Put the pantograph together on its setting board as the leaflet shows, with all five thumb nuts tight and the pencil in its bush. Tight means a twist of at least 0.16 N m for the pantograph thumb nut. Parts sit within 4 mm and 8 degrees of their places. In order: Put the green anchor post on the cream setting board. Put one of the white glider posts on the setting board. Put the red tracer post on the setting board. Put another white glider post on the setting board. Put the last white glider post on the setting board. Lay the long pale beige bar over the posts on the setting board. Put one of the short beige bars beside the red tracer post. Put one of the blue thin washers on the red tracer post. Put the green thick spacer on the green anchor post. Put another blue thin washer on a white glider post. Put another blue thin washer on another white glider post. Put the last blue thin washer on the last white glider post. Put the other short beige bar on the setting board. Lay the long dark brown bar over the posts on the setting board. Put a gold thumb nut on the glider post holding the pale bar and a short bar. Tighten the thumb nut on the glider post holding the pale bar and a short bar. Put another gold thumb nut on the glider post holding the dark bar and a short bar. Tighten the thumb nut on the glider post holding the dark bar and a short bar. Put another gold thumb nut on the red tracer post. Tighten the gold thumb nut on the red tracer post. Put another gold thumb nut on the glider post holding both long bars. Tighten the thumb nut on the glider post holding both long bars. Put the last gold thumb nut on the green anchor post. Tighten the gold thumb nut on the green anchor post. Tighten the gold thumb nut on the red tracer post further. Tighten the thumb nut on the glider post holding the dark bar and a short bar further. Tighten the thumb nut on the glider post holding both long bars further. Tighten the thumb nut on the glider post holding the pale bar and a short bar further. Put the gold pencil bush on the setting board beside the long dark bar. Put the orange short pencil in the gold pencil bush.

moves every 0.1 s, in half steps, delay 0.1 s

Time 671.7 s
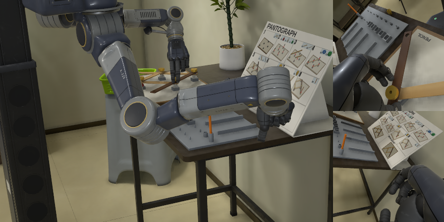C520 R549627557492595529532475591016t518525607i517568608m506543574r490540566l478539560e480609541 L496645752499600500491500600038t515479624i524425625m506427626r490459562l479461557e425588760

L496500501500404500500i499502501
L496498499500402500500r500500502
L498498500500402498500e413514496
L500498500500402498500r500500502
L498498498498406498500
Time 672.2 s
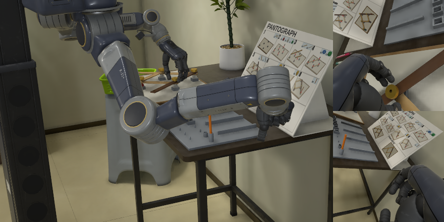C520 R549627557492595529532475591016t518525607i517568608m506543574r490540566l478539560e480609541 L497645752499600500420499560036t515479624i523428626m506427626r490459565l478461559e402593762

L498500498498412498500e462522487
L498500498500414500500e485568469
L500498500500410500500e505584460
L500498502500406500500
L498500502500404500500i501499499
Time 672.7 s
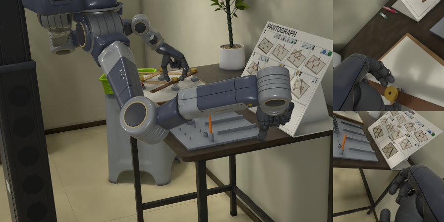C520 R549627557492595529532475591016t518525607i517568608m506543574r490540566l478539560e480609541 L498645752500600499404500471037t515479624i523428626m507426626r490459566l478461559e394604756

L497500504502400500500
L498500502502400500500m499502499e582526485
L498500500502422500500
L498500500500462502500
L498500502500490502500
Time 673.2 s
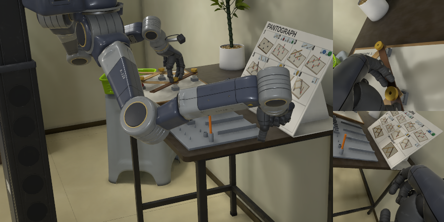C520 R549627557492595529532475591016t518525607i517568608m506543574r490540566l478539560e480609541 L498645753502600500451501413036t515479624i524427625m506428625r490459566l478461559e409613751

hold
Lt500495500i500504500m500504500
hold
Lt500495500m500504500
Lt500496500i500504500m501504500
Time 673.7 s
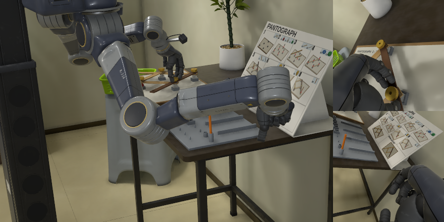C520 R549627557492595529532475591016t518525607i517568608m506543574r490540566l478539560e480609541 L498645753501600500455500411029t515475624i524431625m506431625r490459566l478461559e411613751

Lt500496500i500504500m501504500
Lt500496500m500504500
Lt500500499i500504500m500504500
Li500504500m500505500
Lt500501500m500499500
